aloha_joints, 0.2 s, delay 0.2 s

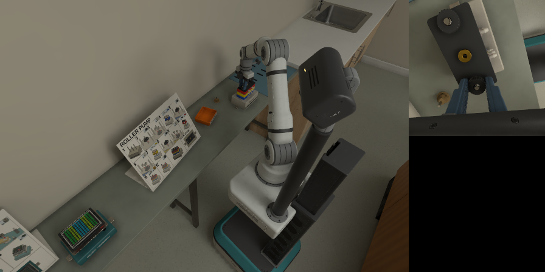R joints 34 35 91 0 54 -115, 542 -328 1021, 0 0 -100, -99 15 0, 25. Torso joints 556. Base. Camera -185 663 1947, 48 -44 -75, -68 -73 0
[0.597, 0.614, 1.585, -0.001, 0.942, -2.013, 0.23, 0.556, 0.000, 0.000, 0.000]

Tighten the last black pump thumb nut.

[0.598, 0.616, 1.584, -0.001, 0.943, -1.070, 0.11, 0.556, 0.000, 0.000, 0.000]
